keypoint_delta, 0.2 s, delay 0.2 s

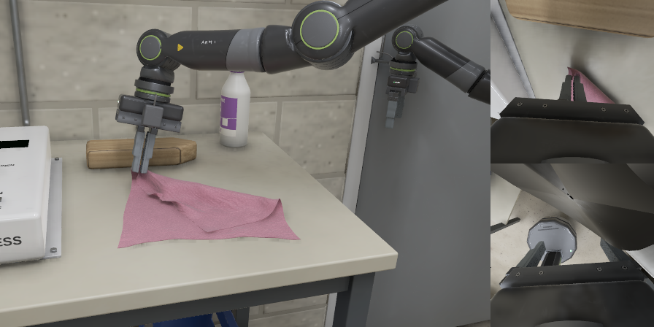R 418 352 1282, 0 100 0, 45 0 90, 110. L -171 346 840, -15 96 -24, 94 21 27, 4. Camera 1207, 2 37 93, 100 -6 0

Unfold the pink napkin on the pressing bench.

R500500500500500500500500500 L500500500521504506480494494
